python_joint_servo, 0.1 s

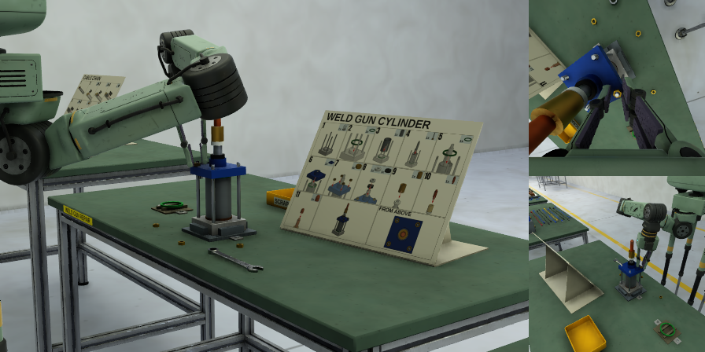R joints 45 107 -70 117 -73 103 -164, 628 93 172, 11 -10 -99, -85 51 -15, 18. Torso joints 569. Base. Camera -196 -1355 408, 56 81 -17, 82 -57 0
arm.servo_j([0.787, 1.868, -1.225, 2.042, -1.278, 1.803, -2.855])
arm.gripper.move(0.018)
torso.move(0.569)
base.move(0.000, 0.000, 0.000)

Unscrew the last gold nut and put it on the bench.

arm.servo_j([0.788, 1.883, -1.236, 2.044, -1.269, 1.790, -2.736])
arm.gripper.move(0.028)
